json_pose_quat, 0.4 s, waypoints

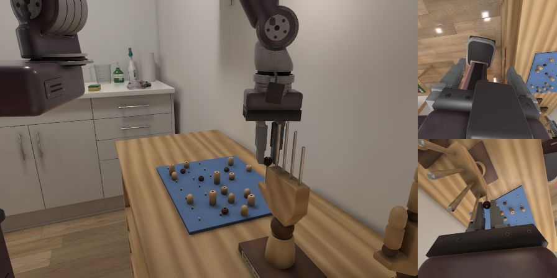R -73 -598 201, 0 1 -100, 7 100 1, 16. L 346 -48 276, 0 0 -100, 0 -100 0, 94. Base. Camera -555 -450 394, 95 -7 -31, -8 -100 0
{"right": {"position": [-0.073, -0.598, 0.201], "rotation": [0.002, 0.037, 0.999, 0.004], "gripper": 0.016}, "left": {"position": [0.346, -0.048, 0.276], "rotation": [0.000, 1.000, 0.000, 0.001], "gripper": 0.094}, "base": [0.000, 0.000, 0.000]}

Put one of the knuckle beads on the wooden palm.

{"right": {"position": [-0.074, -0.598, 0.164], "rotation": [0.003, 0.033, 0.999, 0.005], "gripper": 0.000}}
